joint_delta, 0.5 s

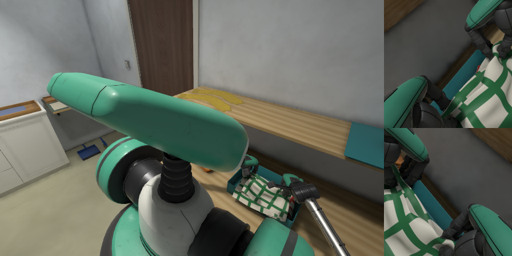R joints 38 49 -44 113 35 -53 29, 541 -133 138, 23 11 -97, 89 39 26, 2, tips 12 30 123, 21 46 124, 5 48 126, -13 49 123, -28 88 110. L joints 59 37 -69 107 27 -57 48, 543 17 133, 22 -11 -97, -88 40 -25, 3, tips 14 -31 124, 21 -50 125, 8 -49 126, -13 -48 122, -28 -49 109. Torso joints 279. Base. Camera -126 -194 786, 63 59 -51, 67 -74 -1

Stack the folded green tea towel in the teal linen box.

R522422475337482606441498t506530488i498485492m500490494r500498498l500501500 L490442489337469629472497t505469487i498517492m497511494r500502499l501500500 B500500500
